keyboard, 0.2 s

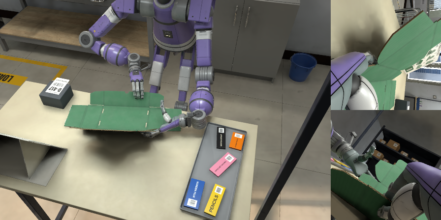R -143 1073 1071, 9 69 -71, 10 -72 -69, 0, tips 16 40 124, 21 53 126, 3 51 124, -12 49 121. L -89 1013 887, -83 -27 49, 55 -56 62, 96, tips 15 36 106, 21 -130 107, 4 -131 108, -12 -131 104. Base. Camera 1916, -1 74 67, 100 2 0

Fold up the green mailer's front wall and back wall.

L> d1 f2 w10 k6 e1
